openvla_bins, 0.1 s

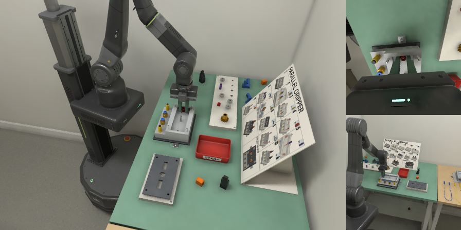R 47 -26 1082, 1 73 68, 98 14 -16, 17. Base. Camera 774, -1 -73 -68

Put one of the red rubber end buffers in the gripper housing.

128 128 128 128 128 128 66 128 128 128
